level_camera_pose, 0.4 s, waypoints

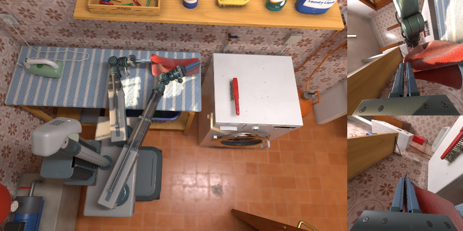R 185 1201 767, 91 -18 38, 28 93 -22, 6. L -123 1200 782, 98 -18 -5, 19 96 22, 5. Camera 1400, 2 95 33, 100 -2 0
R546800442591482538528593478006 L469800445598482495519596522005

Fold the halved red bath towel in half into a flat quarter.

R546800449589483543529593477005 L468800453598481496519596520000
